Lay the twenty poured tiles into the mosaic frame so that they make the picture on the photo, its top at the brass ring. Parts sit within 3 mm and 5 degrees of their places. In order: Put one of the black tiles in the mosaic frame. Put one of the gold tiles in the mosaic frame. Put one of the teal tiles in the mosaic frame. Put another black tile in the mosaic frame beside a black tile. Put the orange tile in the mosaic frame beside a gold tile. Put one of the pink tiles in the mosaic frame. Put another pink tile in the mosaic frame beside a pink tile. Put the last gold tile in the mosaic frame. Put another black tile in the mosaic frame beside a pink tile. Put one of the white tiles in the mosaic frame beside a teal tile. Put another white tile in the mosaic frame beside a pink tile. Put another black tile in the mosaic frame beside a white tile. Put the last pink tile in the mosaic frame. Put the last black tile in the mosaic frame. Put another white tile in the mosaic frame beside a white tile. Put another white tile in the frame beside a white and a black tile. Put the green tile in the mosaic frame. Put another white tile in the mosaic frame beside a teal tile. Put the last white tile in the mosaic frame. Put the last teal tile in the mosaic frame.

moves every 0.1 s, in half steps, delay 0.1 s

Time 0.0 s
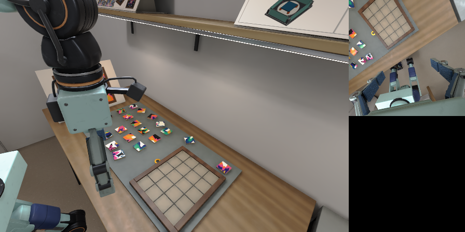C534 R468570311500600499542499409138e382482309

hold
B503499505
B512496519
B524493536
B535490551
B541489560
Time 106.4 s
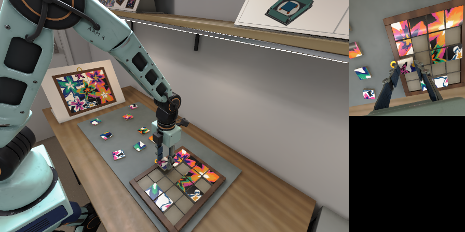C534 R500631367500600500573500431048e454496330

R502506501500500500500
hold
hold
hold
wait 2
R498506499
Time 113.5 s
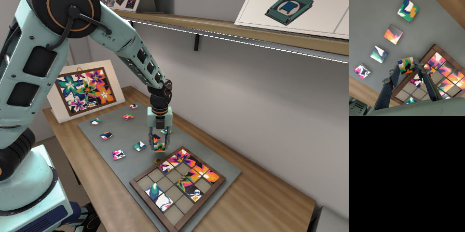C534 R495629384501600501598499519048e457499333

R563506391500434500500
R556510405500442500500
R547512424500452498500
R529512453498468499500
R512510476498484499500
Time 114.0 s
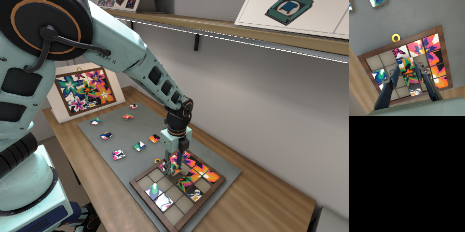C534 R510631359501600501575499566048e462502314

R504508491
R501506498
hold
hold
hold
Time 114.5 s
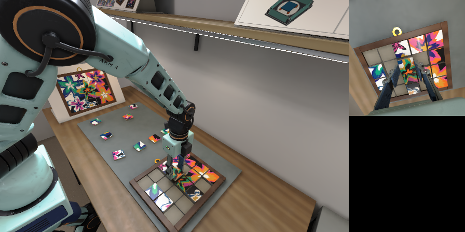C534 R511633357501600500572499569048e464503312

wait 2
R498506500
R498514499
R498516499
R498514500
R500510500
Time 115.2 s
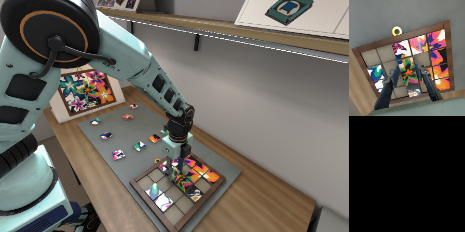C534 R511635357501600500572499570048e465504313

R500506500
R500502500
hold
hold
R500500500500500500515
R500500500500500500510
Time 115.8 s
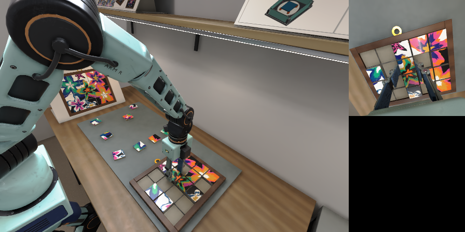C534 R511637357501600500572499569048e466505313

hold
hold
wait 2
R500492500
R500482500
R496474507
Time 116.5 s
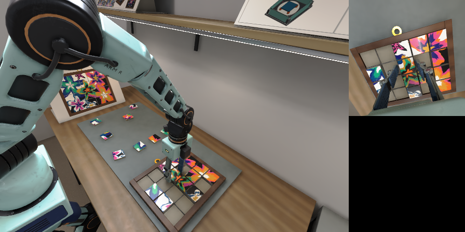C534 R511636357501600500572499569058e465505313

R487472520
R467476550
R448482577
R436490595
R431496602e496498555
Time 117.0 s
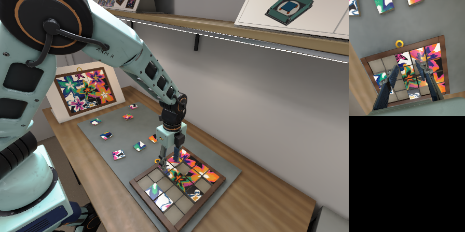C534 R504630367501600500572499569058e461501318

R426498608500502502500
R426500608
R428500607
R428500607
R430500607502502500500
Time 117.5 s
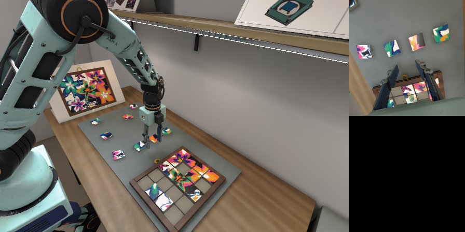C534 R484629396501600500573500569058e459501335

R426500608
R428500607
R428500607
R426502608500502500500e490534575
R426502608
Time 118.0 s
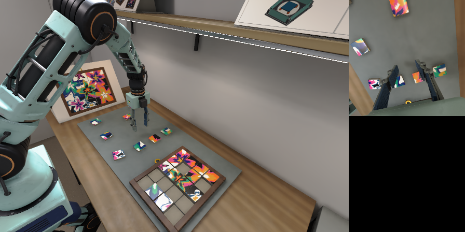C534 R465629426501600500573499568058e456506356

R428506607
R432510604
R440514590
R452518570
R472518544
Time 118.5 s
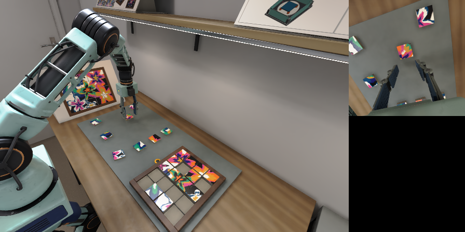C534 R446631454501600499574500567058e449519378

R487516522
R496510507502502501500
R499506502
R500504500502500500500
hold
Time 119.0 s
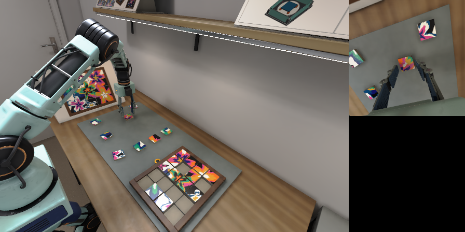C534 R441635460501600500575500566058e447524384

hold
hold
hold
R500512500
R498522499
R498520499
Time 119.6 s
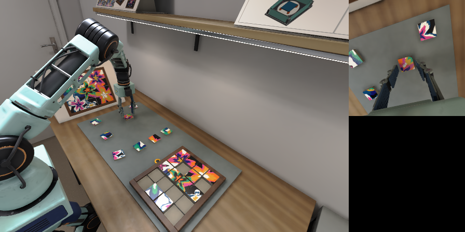C534 R441636460501600500575499567058e447524384

R500512500
hold
hold
R500500500500500500482
hold
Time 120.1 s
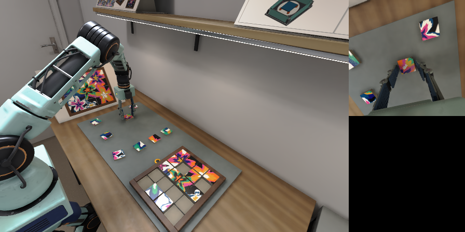C534 R441639460501600500575499567058e447525385

hold
hold
hold
hold
hold
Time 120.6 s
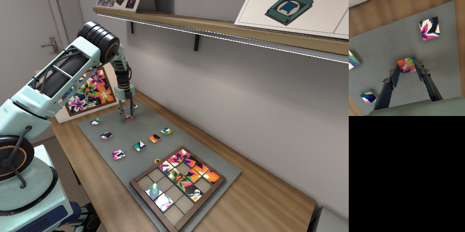C534 R441639460501600500575499567048e447525385

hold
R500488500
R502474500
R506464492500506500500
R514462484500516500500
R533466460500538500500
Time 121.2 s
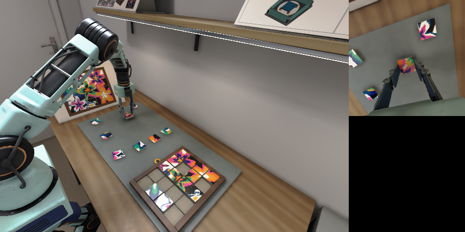C534 R441635460501600500575499566048e447522383

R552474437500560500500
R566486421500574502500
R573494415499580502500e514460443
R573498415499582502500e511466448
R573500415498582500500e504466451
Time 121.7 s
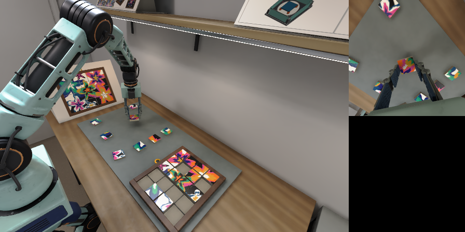C534 R456629442501600501599499514049e449510369

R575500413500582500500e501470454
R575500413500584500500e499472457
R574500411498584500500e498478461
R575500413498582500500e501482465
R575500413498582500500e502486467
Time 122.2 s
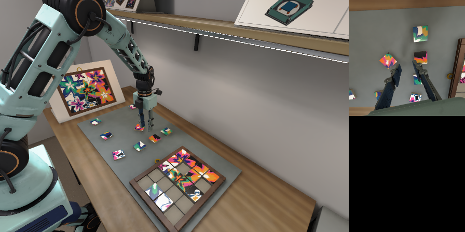C534 R476629419500600501580500439040e449502357

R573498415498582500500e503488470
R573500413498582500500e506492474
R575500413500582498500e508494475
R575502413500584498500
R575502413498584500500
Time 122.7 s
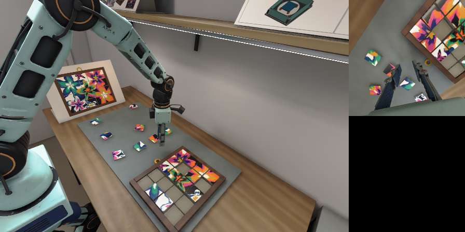C534 R497629394500600500513500401040e451499348

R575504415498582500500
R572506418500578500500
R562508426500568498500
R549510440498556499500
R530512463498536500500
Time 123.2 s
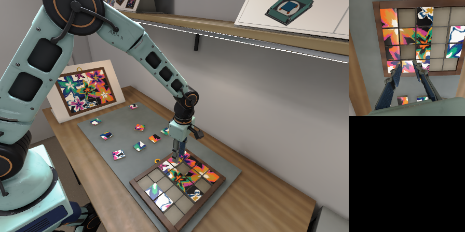C534 R516630372500600500442500419040e456501344

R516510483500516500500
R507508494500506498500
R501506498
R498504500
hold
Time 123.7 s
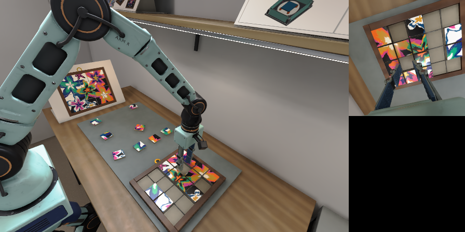C534 R520632366500600500428500431040e459503344

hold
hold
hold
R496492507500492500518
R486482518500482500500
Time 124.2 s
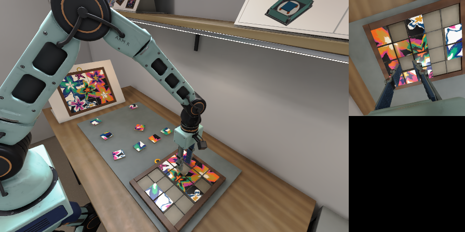C534 R520632366500600500428500430040e459503344

R463482542500460500500
R443488566500440500500
R430492582500424500500
R426496589500416500500
R423500594500414500500e486498516
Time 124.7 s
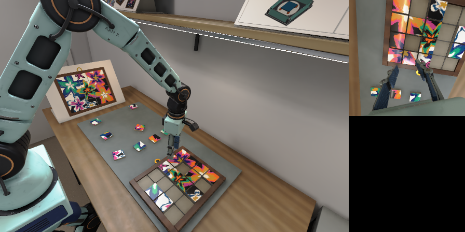C534 R507629382500600500473500404058e453500346

R422502592500414500500
R422500592500414502500
R422500592500414502500
R423502594500412500500
R422502592500414500500
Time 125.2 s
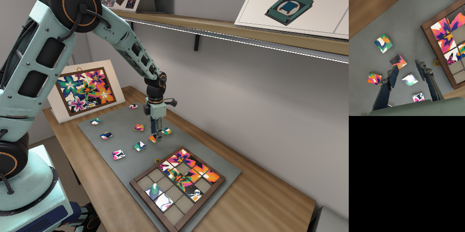C534 R488629406501600500545499411058e450500352

R424506590500416502500
R426510589500416502500
R436516579500428500500
R448518563502442500500
R469518539502464500500
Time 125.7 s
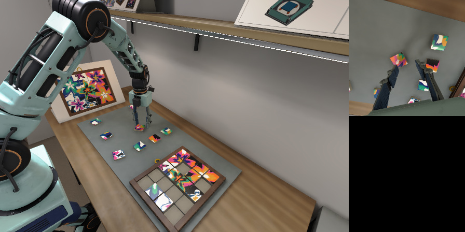C534 R466632431501600499597499474058e449507364

R484516519502482500500
R493512506
R498506500
R502502500500500502500
hold
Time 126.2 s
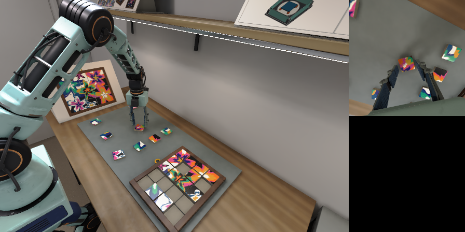C534 R463635435501600500599499487058e450510368

hold
hold
hold
R500512500
R498522499
R498522500
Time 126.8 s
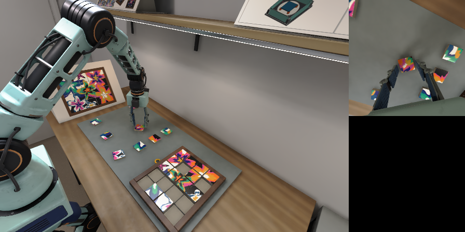C534 R463637435501600500599499487058e450511368

R500514500
hold
hold
R500500500500500500482
hold
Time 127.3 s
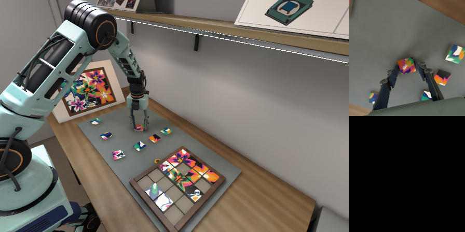C534 R463639435501600500599499487058e451512370

hold
hold
hold
hold
hold
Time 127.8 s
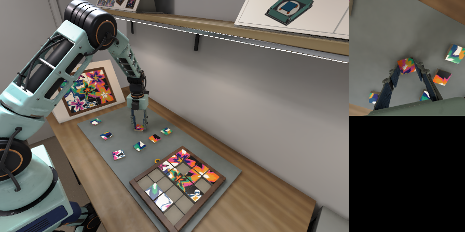C534 R463639435501600500599499487048e451512370

hold
R500486500
R502472500500502500500
R506464492500508500500e499482480
R514464484500516500500
R535468458500538500500
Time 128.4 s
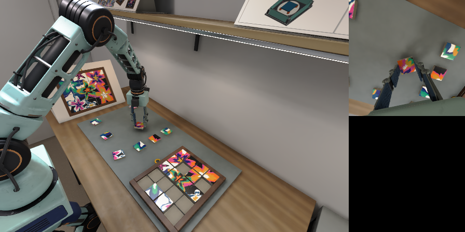C534 R464633434501600500599499483048e450510367

R555476434500562500500
R570484418500576500500
R576494410499584502500
R576498408499586502500
R579500407500586500500
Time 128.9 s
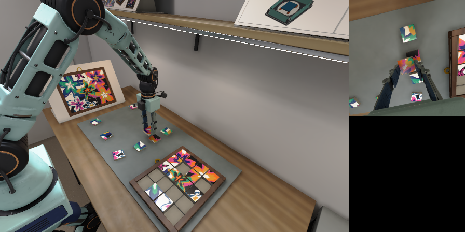C534 R481629414500600500568500426048e449502356

R578500408500586498500
R576500408498586499500
R578500408498586499500
R578500408498586500500e520502472
R579504407500586500500
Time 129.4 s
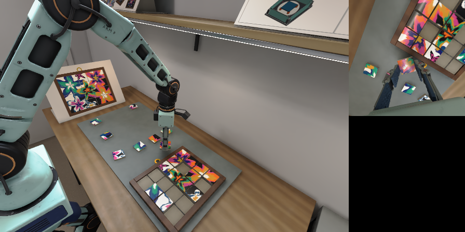C534 R502629389500600499492499400048e451499348

R574508411500582500500
R565510423500572498500
R552510437498558499500
R533510460498538499500
R518510481500518498500
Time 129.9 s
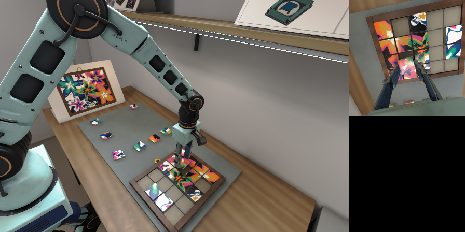C534 R518631369499600500434499425048e458502344

R506508492500506498500
R501506498
hold
hold
R500500500
hold
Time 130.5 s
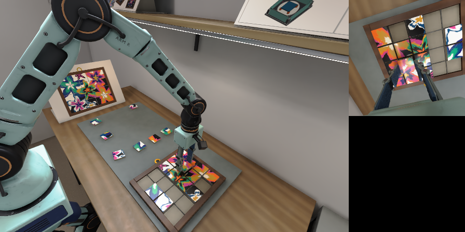C534 R521633366500600499428500430048e459504344

hold
R498506499
R497514497
R498514499
R498510499
R498506500
R500502500
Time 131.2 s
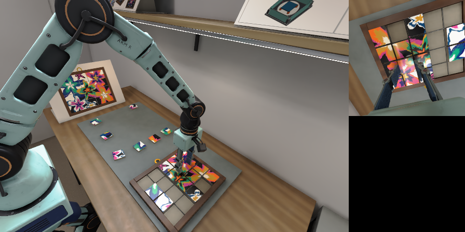C534 R520635366500600499428500430048e460504344

hold
hold
R500502500500500500515
R500502500500500500510
hold
hold
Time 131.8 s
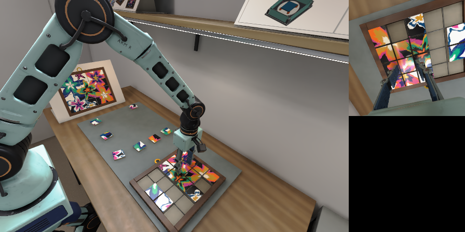C534 R520635366500600500428500430058e460505344

R500502500
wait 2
R500494500
R498484500
R496476507
R488474518
R472480542500498500500
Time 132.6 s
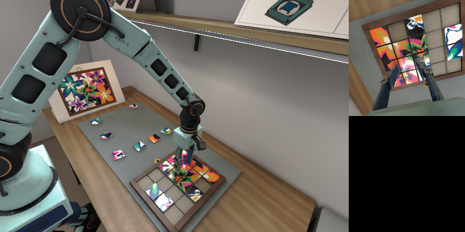C534 R520632366500600500428500430058e459503344

R453484566500496500500
R440490581
R436496589500496502500
R435500593500496502500
R435502593500496500500
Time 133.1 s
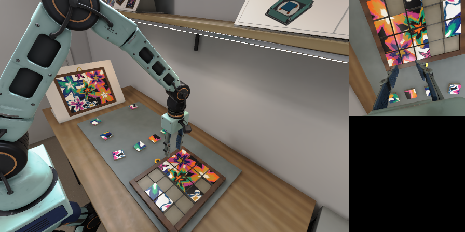C534 R507629384500600500430500428058e451500351

R435506591
R436512589500496500500
R443516577e490514534
R456518561e497514528
R473518540502498501500e497512521
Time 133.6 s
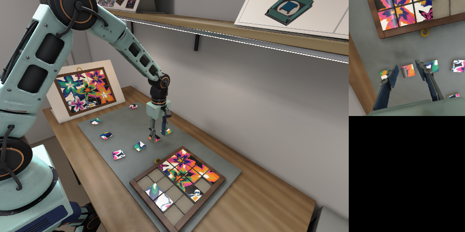C534 R490631408500600499432499426058e444502362

R485518520
R495512505
R500506502
hold
hold
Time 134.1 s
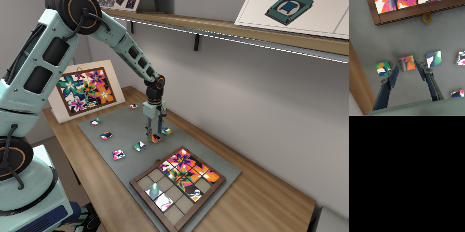C534 R486635414500600500433500426058e444505366

hold
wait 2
R498510499
R497520497
R500522498
R500514500
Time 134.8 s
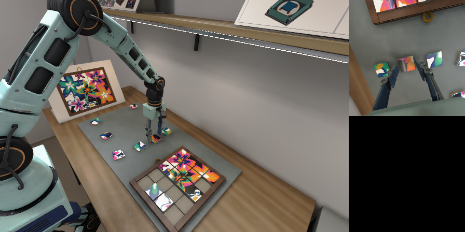C534 R486636414500600500433500426058e445505366

R500506500
hold
hold
R500500500500502500482
hold
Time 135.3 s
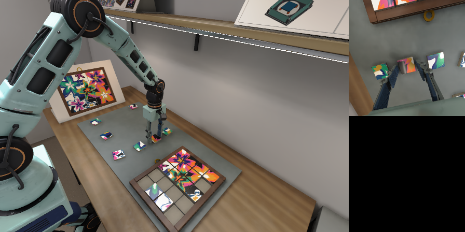C534 R486639414500600500433500426058e445506367

R500500500500500500500
hold
hold
hold
hold
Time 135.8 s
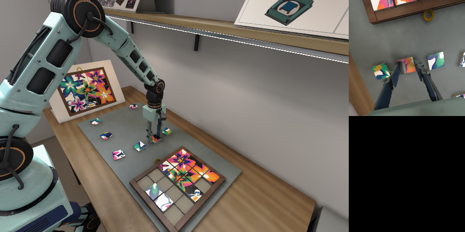C534 R486639414500600500433500426048e445506367

hold
R500486500
R502472500
R503464495500494500500
R509464487500484500500
R522468472500462500500
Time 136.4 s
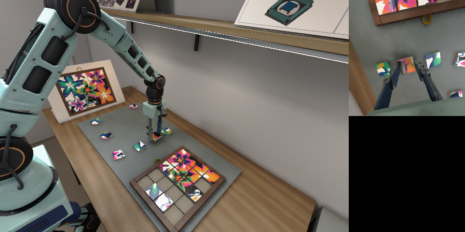C534 R486633413500600500435500424048e444504365

R536476456500442500500
R546486445500428500500
R549494440500420500500
R550500438500418500500
R550500438498418500500
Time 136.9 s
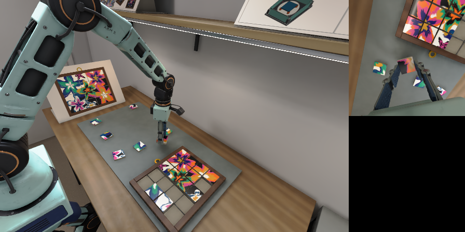C534 R497629399500600500492500400048e449501354

R548500438498418500500
R548500438500418500500e536504445
R550500438500418500500
R550500438500418500500
R550500438500418498500
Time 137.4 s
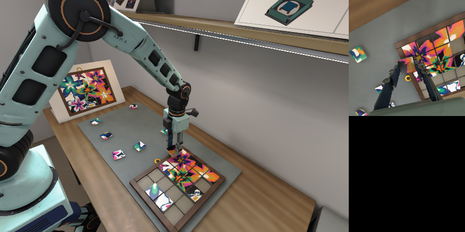C534 R511629382500600500564500423048e459502340

R550500438500416498500
R548500438500416500500
R550500438500416500500
R548500438500418498500
R550500438500418498500
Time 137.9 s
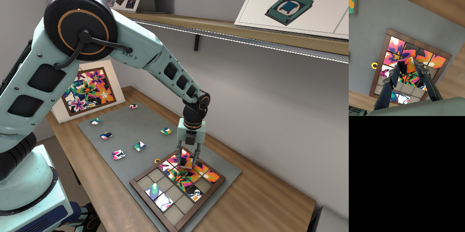C534 R523629367500600500599500484048e466505325

R548504438500418500500
R549506440500420500500e526532440
R542510448500430498500
R533510459500444498500
R520510474500464498500
